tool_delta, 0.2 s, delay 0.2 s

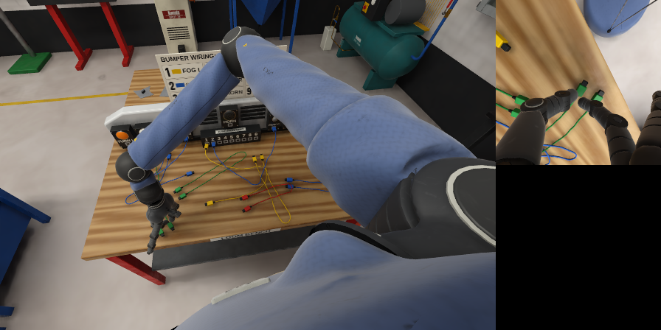R -315 841 353, -4 100 4, -44 1 -90, 58, tips 0 -12 177, 15 126 155, -15 10 178. Base. Head -30 53. Camera 1755, 0 80 60, 100 0 0

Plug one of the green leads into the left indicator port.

R501500500500500500515t500489500i500500500m500508500
